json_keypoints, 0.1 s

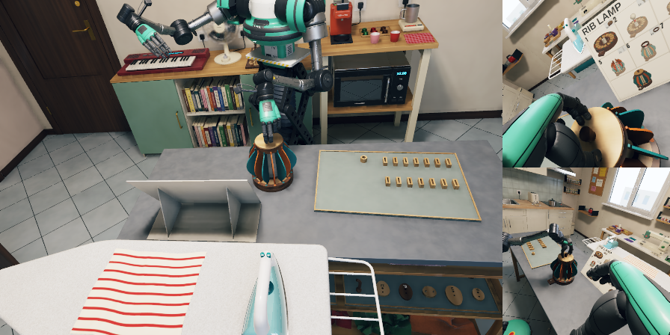R 468 -207 1267, -34 34 -88, 42 89 18, 96, tips 15 -12 123, 21 106 124, 4 106 125, -13 107 122, -28 104 102. L 467 308 1002, 1 -1 -100, -70 -72 0, 47, tips 15 -15 124, 23 -78 125, 6 -77 125, -10 -40 66, -21 -39 60. Base. Camera 1289 1050 1764, -53 -56 -63, -64 76 -13
{"right": {"points": [509.3, -248.0, 1371.7, 443.9, -258.5, 1256.0, 492.7, -155.5, 1277.2], "thumb": [15.0, -12.0, 123.1], "index": [21.1, 105.7, 124.2], "middle": [4.0, 106.2, 125.3], "ring": [-12.5, 106.7, 121.6], "little": [-28.1, 104.4, 102.2]}, "left": {"points": [466.1, 308.5, 1121.6, 443.7, 283.7, 1001.5, 490.6, 331.8, 1001.6], "thumb": [15.3, -15.3, 124.3], "index": [23.3, -78.3, 125.3], "middle": [5.8, -76.7, 125.2], "ring": [-10.0, -40.4, 65.9], "little": [-21.4, -38.8, 59.9]}, "base": [0.0, 0.0, 0.000]}

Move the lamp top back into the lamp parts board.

{"right": {"points": [509.1, -248.3, 1371.7, 443.8, -258.8, 1256.0, 492.7, -155.7, 1277.2], "thumb": [14.9, -11.9, 123.1], "index": [21.1, 105.6, 124.2], "middle": [3.9, 106.2, 125.3], "ring": [-12.6, 106.7, 121.6]}, "left": {"points": [465.7, 308.6, 1122.0, 446.1, 286.6, 1002.0, 487.6, 329.2, 1002.1], "thumb": [15.3, -19.3, 124.3], "index": [23.4, -73.3, 125.3], "middle": [5.8, -71.7, 125.2], "ring": [-10.5, -40.5, 65.7], "little": [-21.2, -38.8, 60.0]}, "base": [0.0, -0.2, 0.000]}
